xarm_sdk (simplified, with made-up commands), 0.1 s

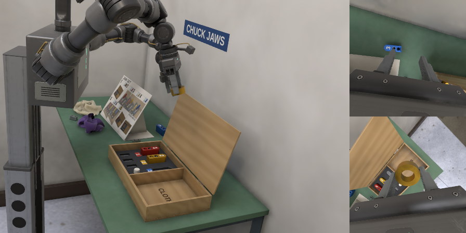R 521 -236 508, 33 -8 -94, -23 -97 0, 53. L 560 454 279, 31 7 -95, 38 -93 5, 56. Base. Camera 389 -1510 880, 10 93 -35, 99 -6 12
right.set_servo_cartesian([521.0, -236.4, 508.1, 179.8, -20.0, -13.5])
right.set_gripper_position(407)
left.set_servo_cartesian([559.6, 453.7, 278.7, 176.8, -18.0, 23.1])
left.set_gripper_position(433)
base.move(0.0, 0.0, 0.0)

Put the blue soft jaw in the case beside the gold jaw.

right.set_servo_cartesian([520.7, -236.3, 509.1, 179.9, -20.1, -13.5])
right.set_gripper_position(330)
left.set_servo_cartesian([558.8, 460.5, 267.0, 176.9, -16.3, 32.6])
